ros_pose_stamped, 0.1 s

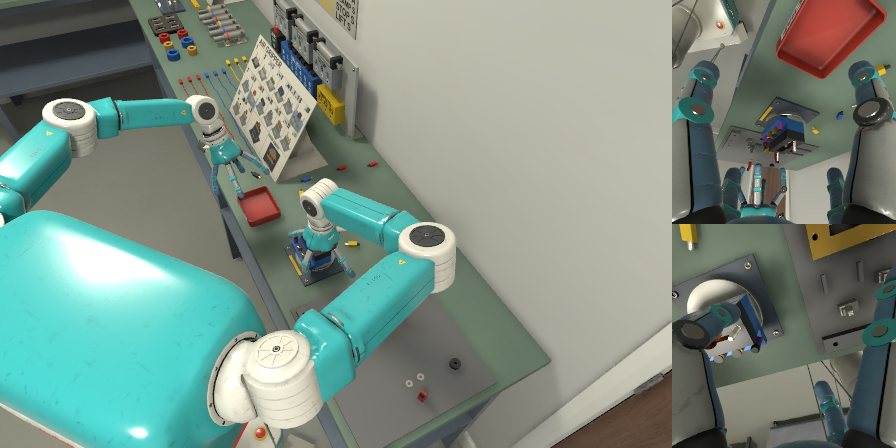R 453 -149 128, 1 0 -100, -97 24 -1, 94, tips 0 -55 124, 94 0 111, 0 52 123, -96 0 108. L 567 137 168, -8 -44 -90, 81 49 -32, 126, tips 0 73 123, 73 0 123, 0 -73 123, -73 0 123. Base. Camera -145 -409 1057, 59 22 -77, 39 -92 3
right_pose: {position: {x: 0.4526, y: -0.1494, z: 0.1282}, orientation: {x: -0.616, y: 0.788, z: -0.002, w: 0.002}}
right_gripper: {position: 0.0935}
right_thumb: {thumb_x: 0.0000, thumb_y: -0.0550, thumb_z: 0.1236}
right_index: {index_x: 0.0935, index_y: 0.0000, index_z: 0.1110}
right_middle: {middle_x: 0.0000, middle_y: 0.0519, middle_z: 0.1234}
right_ring: {ring_x: -0.0964, ring_y: 0.0000, ring_z: 0.1082}
left_pose: {position: {x: 0.5672, y: 0.1370, z: 0.1677}, orientation: {x: 0.454, y: 0.861, z: -0.218, w: 0.066}}
left_gripper: {position: 0.1261}
left_thumb: {thumb_x: 0.0000, thumb_y: 0.0727, thumb_z: 0.1231}
left_index: {index_x: 0.0728, index_y: 0.0000, index_z: 0.1231}
left_middle: {middle_x: 0.0000, middle_y: -0.0728, middle_z: 0.1231}
left_ring: {ring_x: -0.0728, ring_y: 0.0000, ring_z: 0.1231}
base: {forward: 0.0000, left: 0.0000, turn_left: 0.000}

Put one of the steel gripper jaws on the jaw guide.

right_pose: {position: {x: 0.4035, y: -0.1834, z: 0.1208}, orientation: {x: -0.527, y: 0.850, z: 0.002, w: 0.001}}
right_gripper: {position: 0.0786}
right_thumb: {thumb_x: 0.0000, thumb_y: -0.0490, thumb_z: 0.1236}
right_index: {index_x: 0.0962, index_y: 0.0000, index_z: 0.1084}
right_middle: {middle_x: 0.0000, middle_y: 0.0409, middle_z: 0.1235}
right_ring: {ring_x: -0.0957, ring_y: 0.0000, ring_z: 0.1087}
left_pose: {position: {x: 0.5672, y: 0.1368, z: 0.1676}, orientation: {x: 0.454, y: 0.862, z: -0.218, w: 0.066}}
base: {forward: 0.0000, left: -0.0001, turn_left: 0.000}
